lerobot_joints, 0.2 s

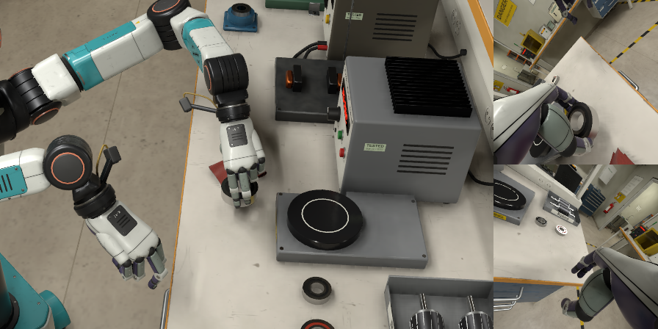R joints 139 15 -97 76 -88 72 -131, 670 49 121, 1 1 -100, 96 26 1, 50, tips 15 15 122, 24 80 123, 6 80 123, -9 31 78, -18 32 70. L joints -16 111 50 101 106 -63 -11, 590 350 61, 10 15 -98, -82 57 0, 59, tips 16 -10 123, 25 -85 123, 5 -81 123, -8 -28 64, -17 -31 56. Torso joints 134. Camera 1336 -419 1075, -51 54 -67, 69 72 5
{"right_j1.pos": 138.9, "right_j2.pos": 15.2, "right_j3.pos": -96.9, "right_j4.pos": 76.4, "right_j5.pos": -87.9, "right_j6.pos": 72.4, "right_j7.pos": -131.2, "right_grip.pos": 53, "right_thumb_x.pos": 15.0, "right_thumb_y.pos": 15.4, "right_thumb_z.pos": 121.7, "right_index_x.pos": 23.9, "right_index_y.pos": 79.8, "right_index_z.pos": 123.1, "right_middle_x.pos": 6.4, "right_middle_y.pos": 80.3, "right_middle_z.pos": 122.6, "right_ring_x.pos": -8.9, "right_ring_y.pos": 31.3, "right_ring_z.pos": 78.5, "right_little_x.pos": -18.3, "right_little_y.pos": 32.0, "right_little_z.pos": 70.2, "left_j1.pos": -15.9, "left_j2.pos": 110.7, "left_j3.pos": 49.9, "left_j4.pos": 101.1, "left_j5.pos": 106.5, "left_j6.pos": -62.7, "left_j7.pos": -11.0, "left_grip.pos": 63, "left_thumb_x.pos": 16.1, "left_thumb_y.pos": -9.9, "left_thumb_z.pos": 123.0, "left_index_x.pos": 25.3, "left_index_y.pos": -85.4, "left_index_z.pos": 123.4, "left_middle_x.pos": 5.2, "left_middle_y.pos": -81.3, "left_middle_z.pos": 123.0, "left_ring_x.pos": -8.2, "left_ring_y.pos": -28.5, "left_ring_z.pos": 64.4, "left_little_x.pos": -17.2, "left_little_y.pos": -30.7, "left_little_z.pos": 56.4, "t1.pos": 133.7}

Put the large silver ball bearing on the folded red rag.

{"right_j1.pos": 138.9, "right_j2.pos": 15.2, "right_j3.pos": -96.9, "right_j4.pos": 76.4, "right_j5.pos": -87.9, "right_j6.pos": 72.4, "right_j7.pos": -131.1, "right_grip.pos": 53, "right_thumb_x.pos": 15.0, "right_thumb_y.pos": 15.7, "right_thumb_z.pos": 121.7, "right_index_x.pos": 23.9, "right_index_y.pos": 79.4, "right_index_z.pos": 123.1, "right_middle_x.pos": 6.3, "right_middle_y.pos": 79.8, "right_middle_z.pos": 122.6, "right_ring_x.pos": -9.2, "right_ring_y.pos": 31.4, "right_ring_z.pos": 77.6, "right_little_x.pos": -18.1, "right_little_y.pos": 32.2, "right_little_z.pos": 71.0, "left_j1.pos": -14.4, "left_j2.pos": 108.7, "left_j3.pos": 49.7, "left_j4.pos": 101.8, "left_j5.pos": 106.1, "left_j6.pos": -64.3, "left_j7.pos": -11.5, "left_grip.pos": 47, "left_thumb_x.pos": 18.7, "left_thumb_y.pos": -53.7, "left_thumb_z.pos": 108.1, "left_index_x.pos": 22.2, "left_index_y.pos": -63.3, "left_index_z.pos": 122.3, "left_middle_x.pos": 5.7, "left_middle_y.pos": -54.9, "left_middle_z.pos": 114.8, "left_ring_x.pos": -8.4, "left_ring_y.pos": -28.6, "left_ring_z.pos": 62.7, "left_little_x.pos": -16.6, "left_little_y.pos": -30.9, "left_little_z.pos": 58.0, "t1.pos": 133.8}
